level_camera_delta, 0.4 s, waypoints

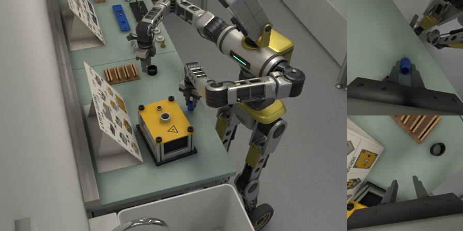R -131 1303 1589, 0 100 0, 35 0 94, 40. L 76 1428 1466, 0 100 0, 81 0 -59, 26. Base. Camera 1475, 0 72 70, 100 0 0

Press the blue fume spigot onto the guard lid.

R500500500 L496408482500492499474 B500500500
